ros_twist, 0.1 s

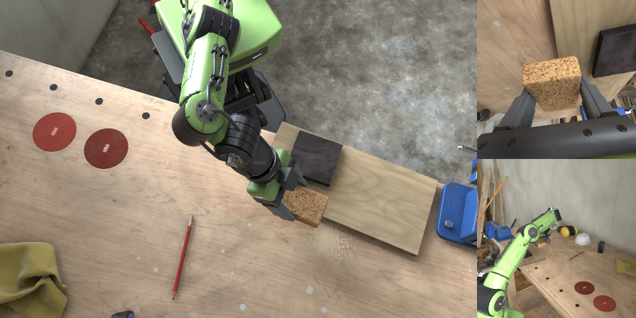R 573 -66 83, 39 35 -85, -67 75 1, 65. Camera 746 -273 923, -33 17 -93, 45 90 0

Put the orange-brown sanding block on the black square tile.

twist: {linear: {x: -0.079, y: 0.099, z: 0.007}, angular: {x: 0.00, y: 0.00, z: 0.00}}
gripper: {position: 0.050}
